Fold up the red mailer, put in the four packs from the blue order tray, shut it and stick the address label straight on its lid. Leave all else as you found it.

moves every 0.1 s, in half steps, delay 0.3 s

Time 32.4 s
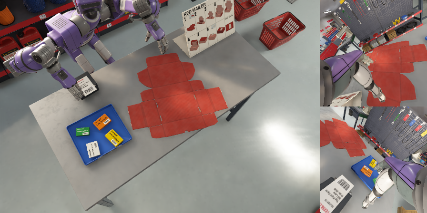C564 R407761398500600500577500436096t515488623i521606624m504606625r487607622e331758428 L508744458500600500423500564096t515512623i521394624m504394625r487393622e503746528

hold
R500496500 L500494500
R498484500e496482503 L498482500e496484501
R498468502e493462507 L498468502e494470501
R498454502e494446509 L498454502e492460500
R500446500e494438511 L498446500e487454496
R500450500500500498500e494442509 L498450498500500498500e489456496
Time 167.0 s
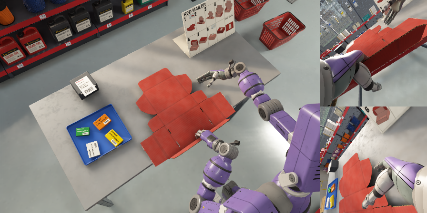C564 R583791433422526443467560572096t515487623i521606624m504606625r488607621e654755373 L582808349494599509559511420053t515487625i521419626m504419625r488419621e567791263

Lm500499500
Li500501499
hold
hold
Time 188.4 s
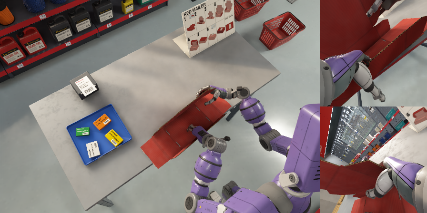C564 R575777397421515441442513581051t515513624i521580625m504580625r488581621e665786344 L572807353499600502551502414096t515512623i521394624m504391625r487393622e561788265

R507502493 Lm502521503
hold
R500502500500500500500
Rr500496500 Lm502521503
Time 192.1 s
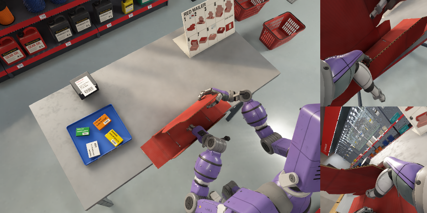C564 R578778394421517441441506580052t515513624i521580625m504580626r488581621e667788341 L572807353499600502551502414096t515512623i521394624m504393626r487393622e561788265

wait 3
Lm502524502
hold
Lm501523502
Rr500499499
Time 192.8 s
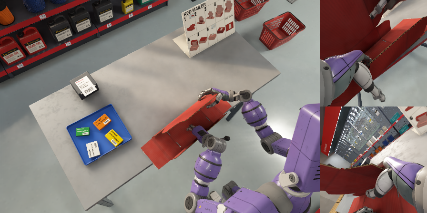C564 R578778394421517441441506580052t515513624i521580625m504580626r488581621e667788341 L572807353499600502551502414096t515512623i521394624m504396625r487393622e561788265

Lm501522502
hold
hold
Lm501521503
hold
hold
Lm501521503
Rr500498500 Lm502520503
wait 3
Rr499498501 Lm501520503
hold
Lm501519503
Rr500498500
hold
hold
Rr500498499 Lm502519503
hold
Lm502518502
R500502500
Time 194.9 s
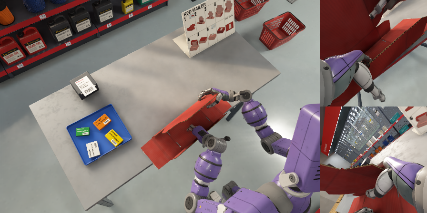C564 R578778394421517441441506580052t515513624i521580625m504580626r487581622e667788341 L572807353499600502551502414096t515512623i521394624m504394625r487393622e561788265

R502504500500500500500r501499500
R504504497502500502500
R505504495505500503500 Lm501517503
R507506493
R507506493503500504500e513506493
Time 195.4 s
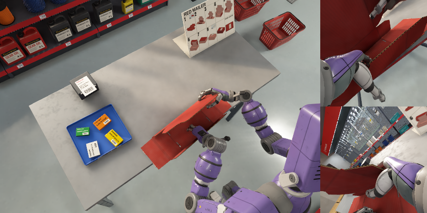C564 R578778393421517441441506580052t515513624i521580625m504580626r487580621e668788341 L572807353499600502551502414096t515512623i521394624m504395625r487393622e561788265

R507508493503500504500r499498500
R507508493505500503500e520502496
R507506493505500503500
R507508495503500504500
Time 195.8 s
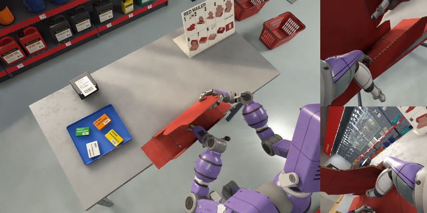C564 R579779392421517441441502581052t515513624i521580625m504580626r488581622e669790339 L572807353499600502551502414096t515512623i521394624m504394625r487393622e561788265

R505510495503500504500 Lm502517503
R505508495503500504500
R505508493503500504500 Lm502516503
R505508493502500502500
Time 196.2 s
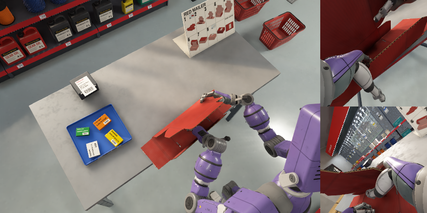C564 R581780390420517442441498581052t515513624i521580625m504580626r487581622e672790337 L572807353499600502551502414096t515512623i521394624m504394625r487393622e561788265

R503508495502500502500
R502506498 Lm501516504
hold
R500502500
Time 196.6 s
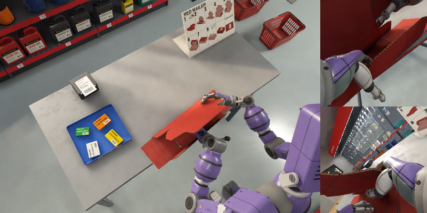C564 R582781389420516443441495581052t515513624i521580625m504580626r488581622e673791335 L572807353499600502551502414096t515512623i521394624m504394625r487393622e561788265

hold
Lm502516503
hold
Rr500497499
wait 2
Rt499500500
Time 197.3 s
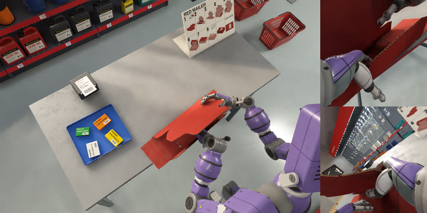C564 R583782388420516443441494581052t515513624i521580625m504580626r488581621e673792334 L572807353499600502551502414096t515512623i521394624m504394626r487393622e561788265

Rr499497500 Lm502515502
hold
hold
hold
hold
Rt501500500r500497500
hold
Lm501515503
hold
hold
Rr500497500 Lm501515504
hold
hold
hold
Lm502515503
hold
hold
hold
Rr500497500
hold
hold
Rt499500500
hold
hold
hold
hold
hold
Rt501500500
hold
hold
hold
hold
hold
hold
hold
Lm502514503
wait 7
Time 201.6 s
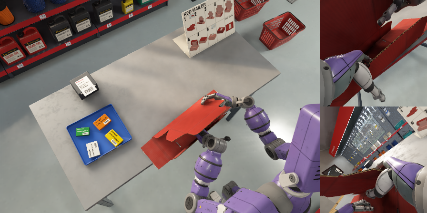C564 R583782388420516443441494581051t515514624i521580625m504580626r488581622e673792334 L572807353499600502551502414096t515512623i521394624m504394625r487393622e561788265

hold
Rt500501500
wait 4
Rt499500500 Lm501514502
hold
hold
Rt500499500
R500502500500500500500
R500504500 Lm502514504
R502504498502498502500
R503506495t501500500r499498499
R503508495502500502500
R503508495503500504500
R503508495503500504500
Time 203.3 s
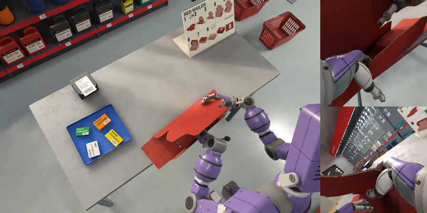C564 R583782388420516443441492580052t514513624i521580625m504580626r488581622e673792334 L572807353499600502551502414096t515512623i521394624m504393625r487393622e561788265

R504508497502500502500r500497500
hold
R502504500 Lm502515504
hold
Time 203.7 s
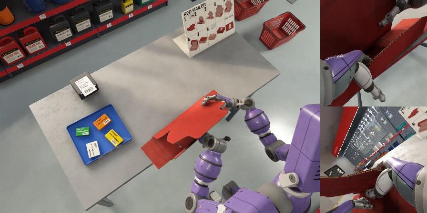C564 R584783387419516443441489580052t515513624i521580625m504580626r487581621e673792332 L572807353499600502551502414096t515512623i521394624m504393625r487393622e561788265

Rr500497501
R498502502
Rr500496500
hold
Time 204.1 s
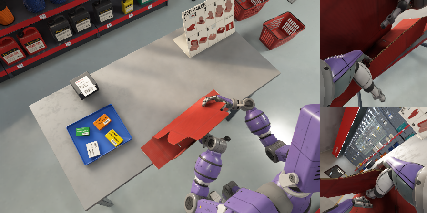C564 R584784386419516443441488580052t515513624i521580625m504580626r487582622e674793331 L572807353499600502551502414096t515512623i521394624m504393626r487393622e561788265

hold
Lm501515503
R498500502
R493496507495500497500
R488490513493500495500
R482486522490500492500t499500500
R477482527490500490500
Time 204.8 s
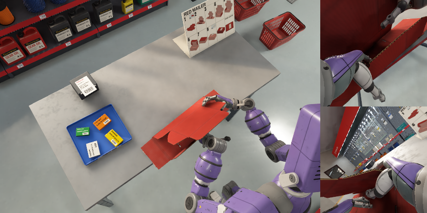C564 R584784386419516443441488580052t515513624i521580625m504580626r487581622e674793331 L572807353499600502551502414096t515512623i521394624m504394625r487393622e561788265

R475482529487500488500
R475484529487500488500t501500500
R476486531487500488500t501500500r501500500 Lm502514502
R474488532488500490500r500502500
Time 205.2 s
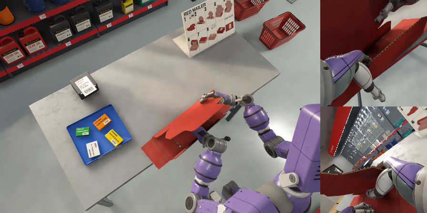C564 R580780391420517442441497580052t515513624i521580625m504580626r487579622e672790337 L572807353499600502551502414096t515512623i521394624m504394625r487393622e561788265

R472494532488500490500
R472496534488502490500r500502500
R472498534487502488500
R480500533490500490500
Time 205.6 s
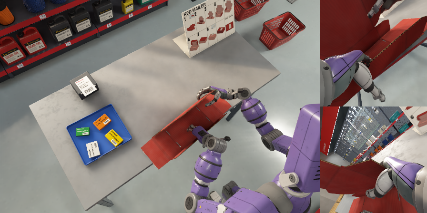C564 R575777397422517440440510580052t515513624i521580625m504580626r488579622e668786345 L572807353499600502551502414096t515512623i521394624m504393625r487393622e561788265

R500502533 Lm502515504
R519504533
R529502533
R529500533
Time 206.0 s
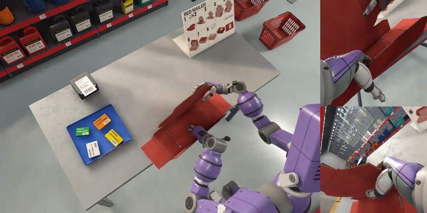C564 R570777403423518438442520579052t515513624i521580625m504580626r488580621e663781352 L572807353499600502551502414096t515512623i521394624m504393625r487393622e561788265

R529502531
R530504529 Lm501515503
R530502529
R530502529
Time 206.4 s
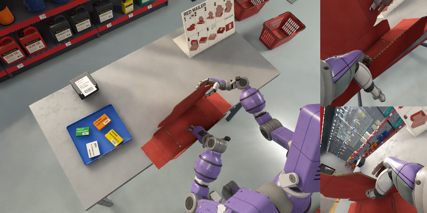C564 R576777410423518439442520579052t515513624i521580625m504580626r488580621e664778356 L572807353499600502551502414096t515512623i521394624m504393625r487393622e561788265

R530502529
R528502527
R520500520
R513502516
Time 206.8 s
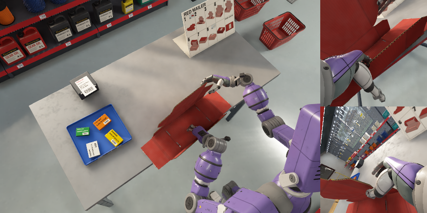C564 R583777415423518439442520579052t515513624i521580625m504580626r488580621e666776359 L572807353499600502551502414096t515512623i521394624m504394625r487393622e561788265

R506502509 Lm502515504
hold
hold
hold
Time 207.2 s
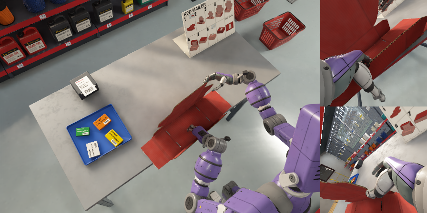C564 R587777419423518439442520579052t515513624i521580625m504580626r488580621e667773362 L572807353499600502551502414096t515512623i521394624m504394625r487393622e561788265

hold
hold
R496504503
R497504505 Lm502515503
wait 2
Lm501515502
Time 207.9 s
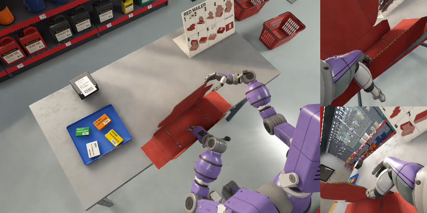C564 R587777419423518439442520579052t515513624i521580625m504580626r488580621e667773362 L572807353499600502551502414096t515512623i521394624m504393626r487393622e561788265

hold
hold
hold
hold
hold
hold
hold
Lm502514504
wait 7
Lm501515503
hold
hold
hold
Lm502515503
hold
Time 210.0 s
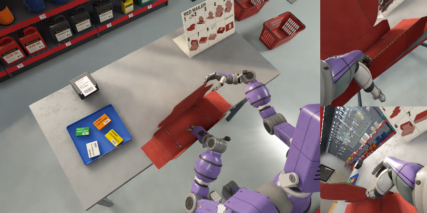C564 R587777420423518439442520579052t515513624i521580625m504580626r488580621e667773362 L572807353499600502551502414096t515512623i521394624m504394625r487393622e561788265

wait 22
R498508500504496497500
R498516498507492496500
R498526498513486493500
R497534496519480492500 Lm501514503
R495536493520478490500
R492536489518480490500
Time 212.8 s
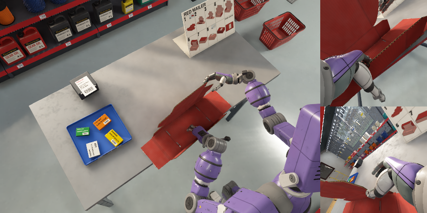C564 R587779419425521437440518578052t515513624i521580625m504580626r488580621e667772363 L572807353499600502551502414096t515512623i521394624m504394625r487393622e561788265

R489536488516484491500
R487534484515488493500
R484532481511490494500
R482526481509492494500
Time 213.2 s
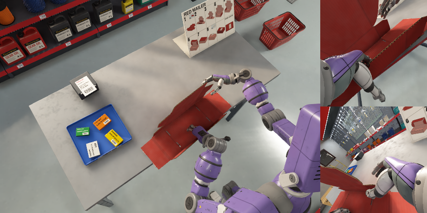C564 R586786417436534431430512570052t515513624i521580625m504580626r488580621e663768366 L572807353499600502551502414096t515512623i521394624m504394625r487393622e561788265

R477522478507492495500
R475520474507494495500
R476518472
R478514472502498500500
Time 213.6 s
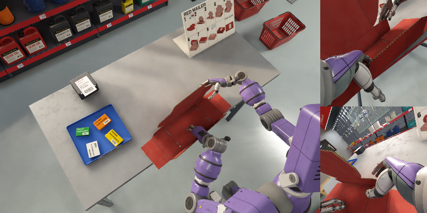C564 R584793413444543430425510566052t515513624i521580625m504580626r488580621e661768366 L572807353499600502551502414096t515512623i521394624m504394625r487393622e561788265

R481510477
R485508485500500500500
R493504493
hold
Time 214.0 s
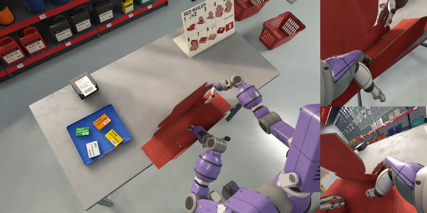C564 R579796407447547429423509564052t515513624i521580625m504580626r488580621e660772362 L572807353499600502551502414096t515512623i521394624m504394625r487393622e561788265

hold
R498502502
hold
hold
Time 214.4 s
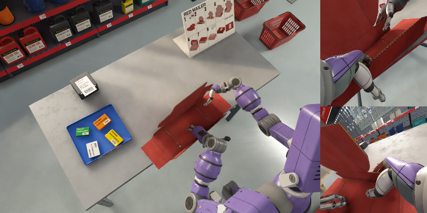C564 R577797404447547430423509564052t515513624i521580625m504580626r488580621e660773361 L572807353499600502551502414096t515512623i521394624m504394625r487393622e561788265

L505528493m502514503
L505520493
L505514493
L505512495
L505510495m501515503
L505510495
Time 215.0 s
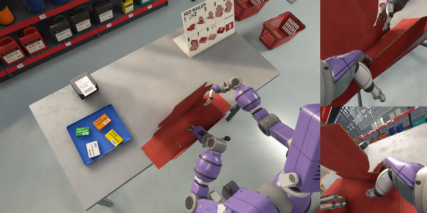C564 R577797405447547429423509564052t515513624i521580625m504580626r488580621e660773361 L572807353499600501551501414096t515512623i521394624m504393625r487393622e561788266

L505508495
hold
L505508495m500510501
hold
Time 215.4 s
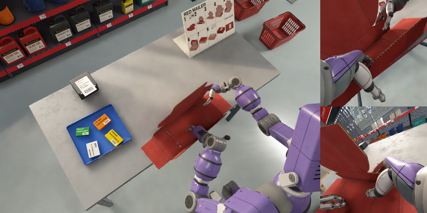C564 R577797405447547429423509564052t515513624i521580625m504580626r488580621e660773361 L572806353501600499551499414096t515512623i521394624m505396627r487393622e561788267

Lm500508500
Lm500506500
Lm500504500
L502508498m500503500
L502506498m500502501
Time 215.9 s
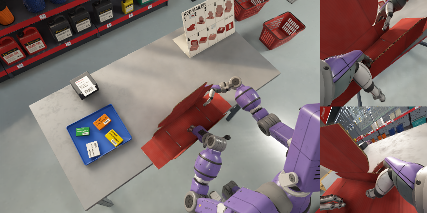C564 R577797405447547429423509564052t515513624i521580625m504580626r488580621e660773361 L573806352501600498550497414096t515512623i521394624m505399626r487393622e561788267

R502502500 Lm500501501
R504500497 Lm499500500
R507500495 L502506498m499499500
R507502495 Lm499498500
R507502495 L502504498m499497500
R507502495 Lm499497500
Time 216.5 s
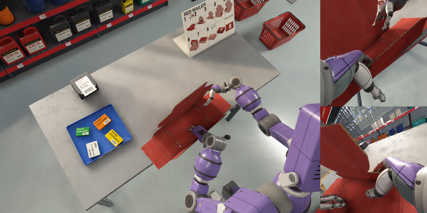C564 R577797404447547430423509564052t515513624i521580625m504580626r488580621e660773361 L573806352502600497550496414096t515512623i521394624m505399626r487393622e561788267

R507502493 Lm499496500
R507500493 Lm499496500
R507500495m500499499 Lm500495499
hold
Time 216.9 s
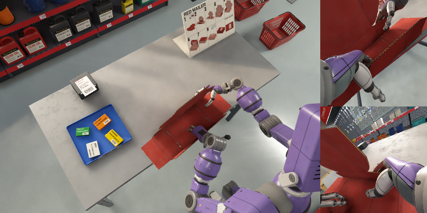C564 R579797403447547430423509564052t515513624i521580625m504581626r488581622e662775359 L573806352502600497550496414096t515512623i521394624m504397626r487393622e561788268

R502502498
Lm500498500
Rr499499500 Lm500498500
hold
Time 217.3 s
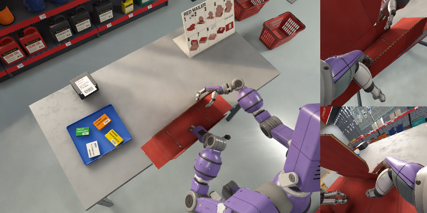C564 R580797402447547430423509564052t515513624i521580625m504581625r488581622e664776359 L573806352502600496550496414096t515512623i521394624m504394625r487393622e561788268

hold
R502500498
hold
hold
Rr501498500
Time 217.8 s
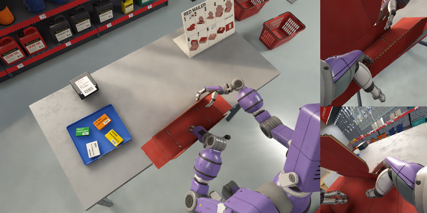C564 R580797402447547430423509564052t515513624i521580625m504581625r487581622e664776358 L573806352502600496550496414096t515512623i521394624m504393625r487393622e561788267

hold
Rm501499501
Lm500499500
hold
Lm500500501
hold
Rm499499499
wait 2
L500502500
hold
Rm500499500 L500504500m500500499
hold
L500502500
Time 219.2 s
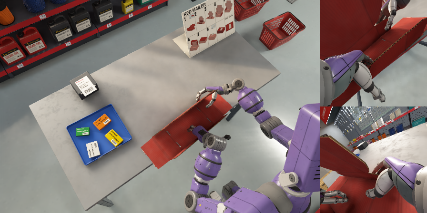C564 R580797402447547430423509564052t515513624i521580625m504580625r488581622e664776358 L573806352502600496550496414096t515512623i521394624m504394626r487393622e561788268

hold
L500502500
hold
Rm500501500 Lm500500501
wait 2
L500504500
Rr499500500
hold
L500502498
Lm501499500
L500504500
hold
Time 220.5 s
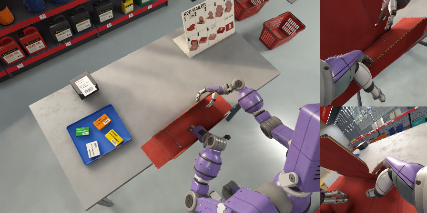C564 R580797402447547429423509564052t515513624i521580625m504581625r487581622e664776358 L573806352502600496550496414096t515512623i521394624m504393625r487393622e561788268

Rr501500500 L500502500
hold
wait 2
Rr500499500 Lm499500500
hold
